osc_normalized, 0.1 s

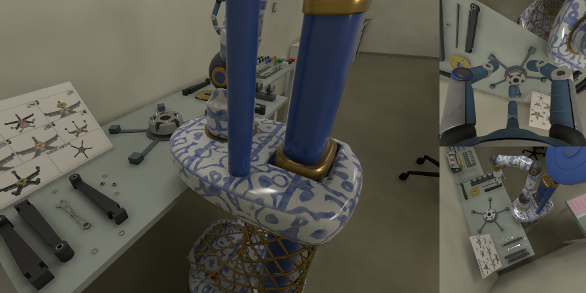R 224 -255 1198, 0 -1 -100, 7 100 -1, 55, tips 0 -36 147, 31 18 146, -31 18 146. Base. Camera -254 485 1296, 49 -66 -56, -82 -58 -3

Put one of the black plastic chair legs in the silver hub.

[0.119, 0.052, -0.021, -0.014, 0.002, -0.081, 0.22, 0.000, 0.000, 0.000, 0.000, 0.000, 0.000, 0.000, 0.000, 0.000, 0.000, 0.000, 0.000]
